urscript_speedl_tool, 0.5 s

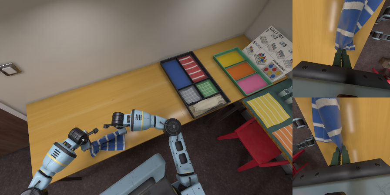R -124 1031 283, 1 100 -1, -40 1 91, 6. L -329 1025 189, 1 100 -1, 40 -1 -91, 4. Base. Camera 1943, 4 89 46, 100 -4 0

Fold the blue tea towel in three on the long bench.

speedl(in_tool([-0.024, -0.016, -0.061, -0.13, 0.01, -0.01]), a=5) # right
rq_move(246) # right
speedl(in_tool([0.019, 0.013, -0.057, 0.12, 0.01, 0.00]), a=5) # left
rq_move(250) # left
set_base([0.000, 0.000, 0.000])
